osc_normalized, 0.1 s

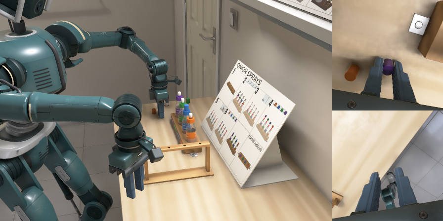R 564 -361 1018, 0 0 -100, -26 -97 0, 24. L 394 319 868, 0 0 -100, 50 -87 0, 16. Base. Camera 878 -1020 1575, -29 85 -44, 95 31 -4

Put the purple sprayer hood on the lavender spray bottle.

[0.000, 0.000, 0.000, 0.000, 0.000, 0.000, 0.57, 0.002, 0.003, 0.028, 0.000, 0.000, 0.000, 1.00, 0.000, 0.000, 0.000]
